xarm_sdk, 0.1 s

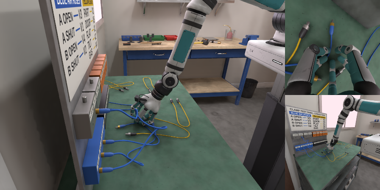R 686 55 21, 55 -1 -83, -27 -95 -17, 30, tips 0 -24 146, 23 -7 146, 14 19 147, -12 17 145, -20 -10 142. Base. Camera 662 797 520, 0 -90 -45, -100 -1 1
arm.set_servo_cartesian([685.9, 55.2, 21.3, -168.5, -31.8, -21.9])
arm.set_gripper_position(159)
arm.move_thumb(0.0, -23.7, 146.5)
arm.move_index(22.7, -7.3, 146.5)
arm.move_middle(13.8, 19.3, 146.9)
arm.move_ring(-12.2, 16.9, 145.1)
arm.move_little(-19.7, -9.7, 141.6)
base.move(0.0, 0.0, 0.0)

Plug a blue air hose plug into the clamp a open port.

arm.set_servo_cartesian([682.2, 55.2, 18.6, -168.9, -31.3, -21.4])
arm.set_gripper_position(188)
arm.move_thumb(0.0, -23.4, 147.1)
arm.move_index(23.0, -7.2, 146.4)
arm.move_middle(14.1, 19.6, 146.9)
arm.move_ring(-16.7, 22.8, 147.5)
arm.move_little(-35.1, -4.7, 147.0)
base.move(0.0, 0.1, 0.0)
